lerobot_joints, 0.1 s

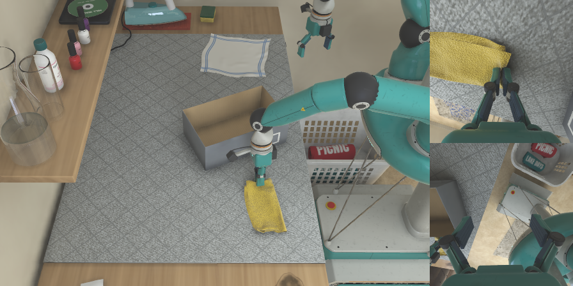R joints -8 12 122 -26 51 90, 391 -201 229, 0 0 -100, -90 -43 0, 96. L joints -1 63 73 -38 53 39, 590 204 25, -3 17 -99, 19 -97 -17, 4. Torso joints 537. Camera 738 1081 1151, 0 -68 -74, -100 0 1
{"right_j1.pos": -8.3, "right_j2.pos": 12.3, "right_j3.pos": 122.3, "right_j4.pos": -25.6, "right_j5.pos": 51.4, "right_j6.pos": 90.0, "right_grip.pos": 100, "left_j1.pos": -1.2, "left_j2.pos": 63.1, "left_j3.pos": 73.3, "left_j4.pos": -38.2, "left_j5.pos": 53.2, "left_j6.pos": 38.9, "left_grip.pos": 4, "t1.pos": 536.5}

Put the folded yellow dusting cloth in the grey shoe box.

{"right_j1.pos": -8.3, "right_j2.pos": 12.3, "right_j3.pos": 122.4, "right_j4.pos": -25.6, "right_j5.pos": 51.3, "right_j6.pos": 90.0, "right_grip.pos": 100, "left_j1.pos": -0.8, "left_j2.pos": 62.3, "left_j3.pos": 73.9, "left_j4.pos": -37.3, "left_j5.pos": 52.5, "left_j6.pos": 37.9, "left_grip.pos": 0, "t1.pos": 536.6}
